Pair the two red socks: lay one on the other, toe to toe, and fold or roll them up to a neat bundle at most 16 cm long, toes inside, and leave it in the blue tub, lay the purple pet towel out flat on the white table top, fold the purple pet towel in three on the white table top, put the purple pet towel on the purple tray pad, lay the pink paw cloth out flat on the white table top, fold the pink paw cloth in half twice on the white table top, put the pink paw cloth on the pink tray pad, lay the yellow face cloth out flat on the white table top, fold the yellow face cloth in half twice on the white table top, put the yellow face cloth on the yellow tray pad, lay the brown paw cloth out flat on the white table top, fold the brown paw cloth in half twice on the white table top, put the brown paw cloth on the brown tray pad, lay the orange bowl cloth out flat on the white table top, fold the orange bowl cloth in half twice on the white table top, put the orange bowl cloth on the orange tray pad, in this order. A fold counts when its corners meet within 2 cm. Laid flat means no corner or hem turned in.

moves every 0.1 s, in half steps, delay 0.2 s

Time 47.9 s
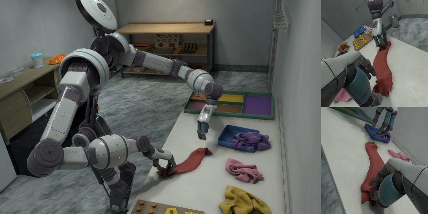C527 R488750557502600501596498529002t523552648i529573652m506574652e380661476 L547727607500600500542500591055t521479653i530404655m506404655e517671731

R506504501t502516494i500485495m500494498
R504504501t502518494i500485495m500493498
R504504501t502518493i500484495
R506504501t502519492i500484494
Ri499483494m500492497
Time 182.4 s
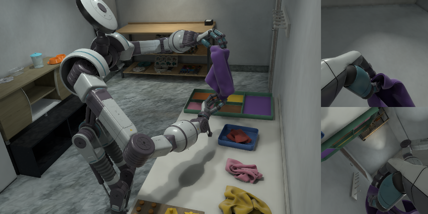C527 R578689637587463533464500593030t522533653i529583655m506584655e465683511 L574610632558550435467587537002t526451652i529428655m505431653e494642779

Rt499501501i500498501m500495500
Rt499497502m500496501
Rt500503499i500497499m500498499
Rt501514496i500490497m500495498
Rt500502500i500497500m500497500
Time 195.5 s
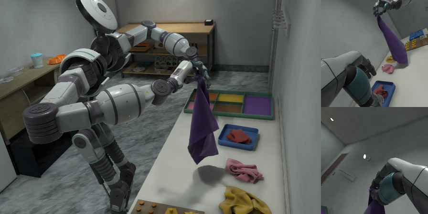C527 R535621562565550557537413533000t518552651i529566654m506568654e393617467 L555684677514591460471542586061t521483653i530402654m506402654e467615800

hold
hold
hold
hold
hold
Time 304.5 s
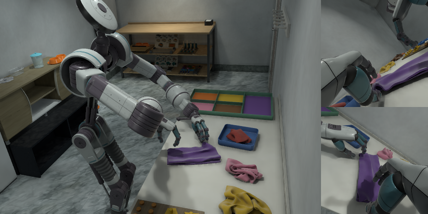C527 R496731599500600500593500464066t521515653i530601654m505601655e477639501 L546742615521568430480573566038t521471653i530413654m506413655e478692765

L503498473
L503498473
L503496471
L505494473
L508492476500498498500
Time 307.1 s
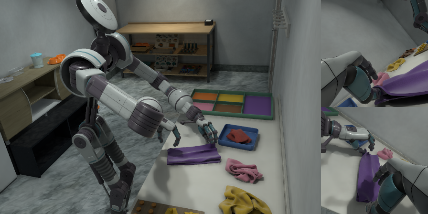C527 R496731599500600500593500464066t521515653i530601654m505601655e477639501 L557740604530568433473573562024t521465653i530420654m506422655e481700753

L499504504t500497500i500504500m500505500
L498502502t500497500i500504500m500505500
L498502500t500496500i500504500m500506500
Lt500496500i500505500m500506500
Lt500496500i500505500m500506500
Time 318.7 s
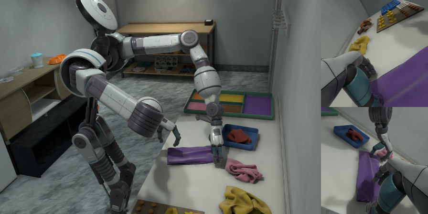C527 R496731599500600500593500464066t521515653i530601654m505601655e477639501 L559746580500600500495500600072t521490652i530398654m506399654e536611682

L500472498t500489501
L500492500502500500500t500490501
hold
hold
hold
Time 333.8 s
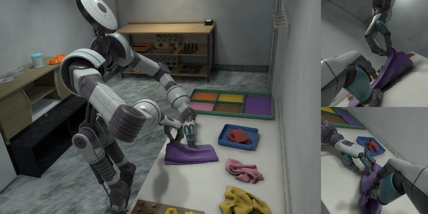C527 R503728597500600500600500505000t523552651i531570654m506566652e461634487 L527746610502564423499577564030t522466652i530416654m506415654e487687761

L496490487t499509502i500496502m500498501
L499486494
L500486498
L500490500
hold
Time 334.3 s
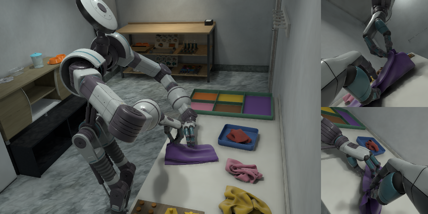C527 R503728597500600500600500505000t523552651i531570654m506566652e461634487 L526743605502565424499576565031t521467653i530416655m506416654e488687760

hold
hold
L498502502t500496500i500503500m500503500
L499504506t500497500m500501500
L499504508t501493499i500505499m500502500
L501504506t500498500i500503500m500502500
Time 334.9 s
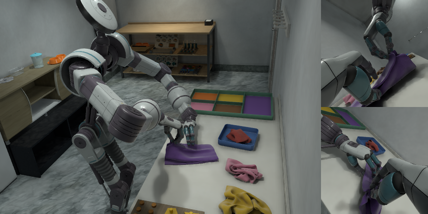C527 R503728597500600500600500505000t523552651i531570654m506566652e461634487 L526743606502565424499576565028t521466653i530418655m506417654e488687760

L501506506t500497500i500505500m500505500
L501508506t500498500
L501508506t500497500i500505500m500505500
L501506504t500497500i500505500m500505500
Lt499497500i500505500m500505500
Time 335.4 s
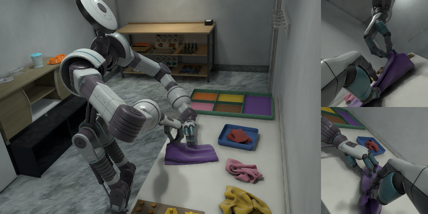C527 R503728597500600500600500505000t523552651i531570654m506566652e461634487 L526744608502564424499576564018t522462653i530424655m506422654e487687761

Lt499497500i500504500m500505500
Lt500497500i500504500m500505500
Lt500496500i500506500m500505500
L500502500t500496500i500506500m500505500
Lt500496500i500507499m500505500
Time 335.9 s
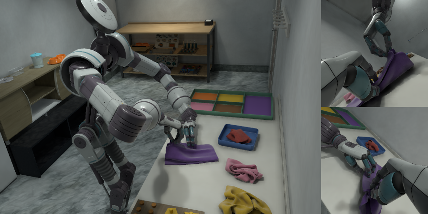C527 R503728597500600500600500505000t523552651i531570654m506566652e461634487 L526745608502565424499576564008t521458653i530430655m506429654e487687761

Lt500496500i500507499m500505500
Lt500495500m500505500
Lt500494500m500505500
Lt500493500
L500500502t500494498i500506498m500502499
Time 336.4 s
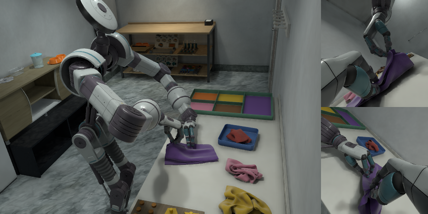C527 R503728597500600500600500505000t523552651i531570654m506566652e461634487 L526745608502564424499576564000t521455654i530435656m506437655e487687761

Lt501489497i500509497m500504498
Lt501485495i499511496m501506497
Lt501484495i499511496
hold
L500500500i499511496
L502494500
L506488499
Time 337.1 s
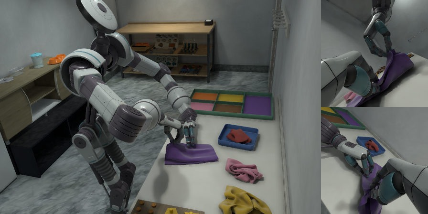C527 R503728597500600500600500505000t523552651i531570654m506566652e461634487 L526745608502564424499576564000t522454654i530436655m506439655e487687761

L508482501
R500500500 L508478501
L508474499
L510470496
L508470497
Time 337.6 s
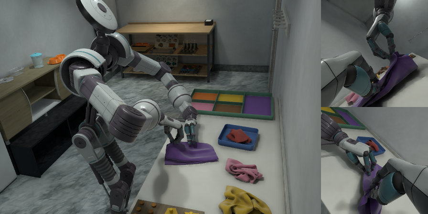C527 R503728597500600500600500505000t523552651i531570654m506566652e461634487 L528740608502565424499576565000t522454654i530436655m506439655e488685762

L505474495
L503480495
L505484495
L504492497
hold
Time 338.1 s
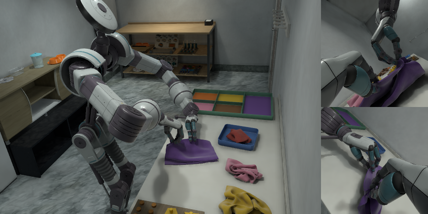C527 R503728597500600500600500505000t523552651i531570654m506566652e461634487 L530734607502565424499576565000t522454654i530436655m506439655e491681762

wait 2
Rt502522491i498481493m501495498
Rt500510496i498489496m500499500
Rt499496500i499499499m500505501
Rt499492502i500502500m500507502
Rt499491502i500502500m500507502
Rt500492502
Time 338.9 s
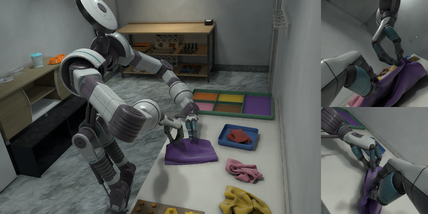C527 R503728597500600500600500505002t521548652i530571654m506570653e461634487 L530734607502565424499576565000t522454654i530436655m506439655e491681762

Rt500497500m500501500
Rt501500500
Rt500502500m500499500
Rt500501500
hold
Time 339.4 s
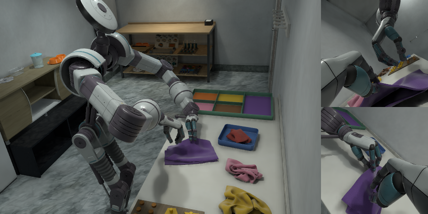C527 R503728597500600500600500505010t521543653i530573655m506573655e461634487 L530734607502565424499576565000t522454654i530436655m506439655e491681762

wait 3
R497502505 L501500508
R494504511t500499500i500501500m500502500 L502500514
R491508518500502500500t500496500i500504500m500505500e521510515 L502502522
R490510522500504500500t500499500i500501500m500501500 L503504528
R490514526500504500500t500496500i500504500m500503500 L504506532
R490516526500504500500t500499500i500501500m500501500 L505504530
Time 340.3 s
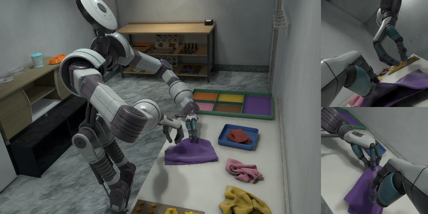C527 R502729599500600500600500504014t521541653i530575655m506576655e464636490 L530734610502565424499576565000t522454654i530436655m506439655e489680765

R492516526500506500500t500495500i500505500m500504500 L505506528
R492516526500506500500t500499500i500501500m500501500 L504508526
R493518528500506500500t500496500i500504500m500503500e532524531 L502510524
R494520525t500499500i500501500m500501500 L500510522
R496520525500504500500t500496500i500504500m500504500 L499512520
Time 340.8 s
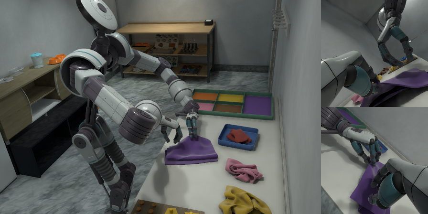C527 R500733606500600500600500499021t521538653i530578655m506578655e471644496 L531736617502565424499576565000t522454654i530436655m506439655e487679768

R496518523500504500500t500499500i500501500m500501500 L501512518
R497516519500504500500t500496500i500504500m500504500 L502510512
R500512514500504500500t500496500i500503500m500504500 L501506508
L501504504
hold
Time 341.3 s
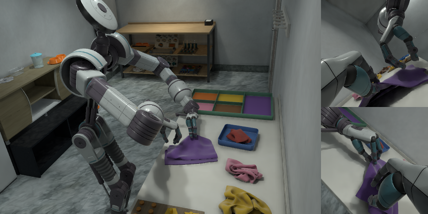C527 R499738612500600500600500495028t521534653i530583655m506582655e476650503 L531738622502564424499576564000t522454654i530436655m506439655e485679770

hold
R498500500
hold
R503506504
R507510507500502500500
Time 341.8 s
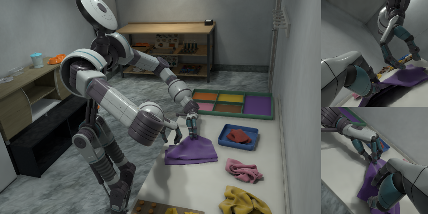C527 R499738612500600500600500494034t521531653i530584655m506585655e476650503 L531739622502565424499576565000t522454654i530436655m506439655e485679770

R510518510
R510522512500504500500e514514520
R508526511
R507528507500504498500
R503530504
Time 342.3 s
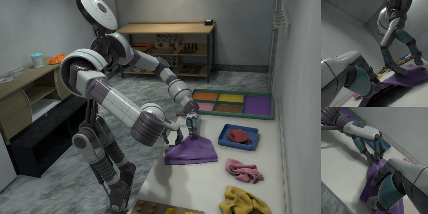C527 R501743615500600500600500492034t521531653i530584655m506585655e478653506 L532739622502565424499576565000t522454654i530436655m506439655e485678770

R502528500e501514506
R500522500
R500516500
R500510500
hold
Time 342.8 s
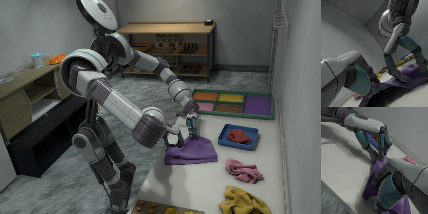C527 R502749615501600500600499491033t521531653i530584655m506585654e479657508 L531739622502565424499576565000t522454654i530436655m506439655e485679770

Ri500501500
Rt501501500
hold
Rt501504500i500497500m500497500
R498506500t501510498i500495499
Rt502520495i500488497m500494498
Rt502525492i500484495m500492497
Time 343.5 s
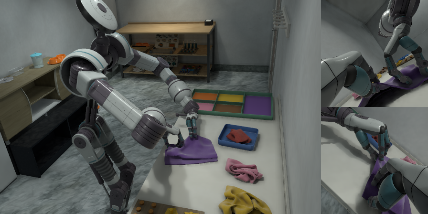C527 R502749615501600500600499491032t521532653i530584654m506584654e478658508 L531739622502565424499576565000t522454654i530436655m506439655e485679770

Rt502523492i500484495m500491497
R498502498t501516494i500488496m500492498
Rt501514495
R498502498t501515494i499488496m500496499
R498502500t501515494i499486496m500496500
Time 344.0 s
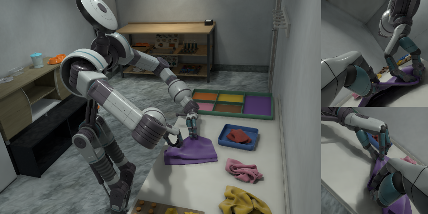C527 R501750615501600500600499491000t523553648i530573652m506573651e478658508 L531739622502565424499576565000t522454654i530436655m506439655e485679770

Rt501516494
R498502500i500484495m500497500
Rt502518493i500483495m501497500
Rt502518492m501496499
Rt502519492i499482494
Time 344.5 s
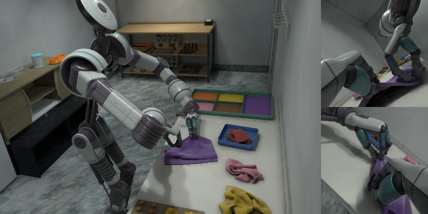C527 R501750615501600500600499491000t523554649i530573653m506569651e478658508 L531739622502565424499576565000t522454654i530436655m506439655e485679770

Rt502519492i499482493m500496499
R498504500i498481493
Rt503519492
Ri499480493m500498500
Rt504520492m500498500
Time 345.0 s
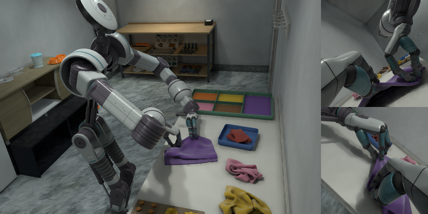C527 R501750616501600500600499491000t521555649i529572654m506564650e478658508 L531739622502564424499576564000t522454654i530436655m506439655e485679770

Rt504520491
Rt504520491i498479492m500497499
hold
R498502500t505515494i499482493m500498499
R498496498t505512496i500485494m500499500
R498488498t505510497i500486495m500500501
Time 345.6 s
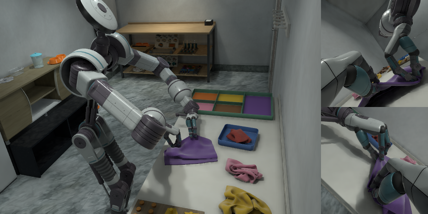C527 R501750616501600500600499491000t519557649i529571654m506564651e478658508 L531739622502564424499576564000t522454654i530436655m506439655e485679770

R498478500t504508497i499487495
R498472500t504508497e506478499
R500468500t504507498i499488496
R500468500
R498472498t503506498i499489496
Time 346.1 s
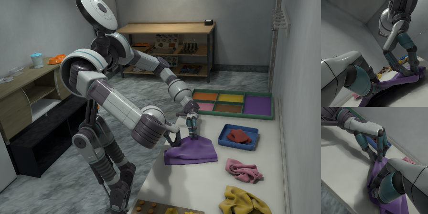C527 R501745615501600500600499491000t520556650i530571655m506565652e479654507 L532739622502564424499576564000t522454654i530436655m506439655e485678770

R499474496i500489496
R501480496
R502488498
hold
R500498502
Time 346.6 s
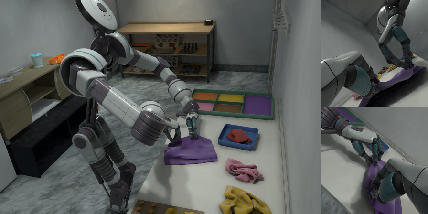C527 R501738615501600500600499491000t520556650i530570655m506565652e478652506 L532739622502564424499576564000t522454654i530436655m506439655e485678770

hold
Rt503506498
hold
L500502498t501487496i500509497m500503498
L501504496t500494497i500501499m500496499
L503504491t500503499i500492500m500488500
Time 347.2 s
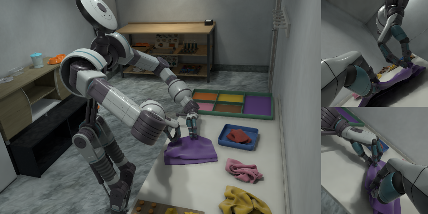C527 R501737615500600500600500491000t520556650i530570655m506565652e478652506 L532739622502565424499576565000t522454654i530436655m506439655e485678770

L504504487t499506499i499488500m500487500
L504504487t500506500i500485500m500488501
L501502494i500491499m500495500
Lt500501500i500497499
Li500501500
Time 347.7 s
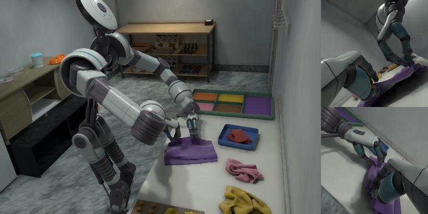C527 R501738615500600500600500491000t520556650i530570655m506565652e478652506 L532740620501564424499576564017t521460653i530422655m506424655e486680768

Li500501500
Li500501500
L504502499
R498500498 L508502497
R496502499 L513504496
R494502499e504496501 L519504495
